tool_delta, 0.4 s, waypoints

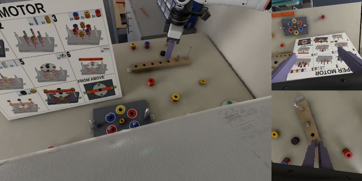R 155 429 447, 0 100 0, -29 0 -96, 10. L -262 31 206, 0 100 0, -97 0 -24, 128. Base. Head -14 60. Camera 510, 0 87 50, 100 0 0

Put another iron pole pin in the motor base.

R418621502500500500490 L500500500
